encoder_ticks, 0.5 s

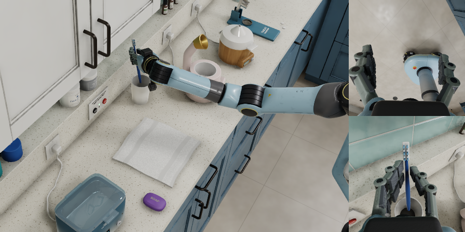R joints 53 35 48 -38 -66 60, 588 -785 205, 16 -93 -34, -98 -19 7, 12. L joints 48 0 55 0 -101 0, 616 241 -24, 0 0 -100, 0 -100 0, 104. Torso joints 446. Camera 965 681 1430, -25 -65 -71, -96 27 9
2654,2448,2598,1614,1301,2725,12,2599,2048,2675,2048,894,2048,104,446

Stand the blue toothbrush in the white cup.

2592,2423,2567,1579,1338,2820,0,2598,2048,2676,2048,894,2048,104,446
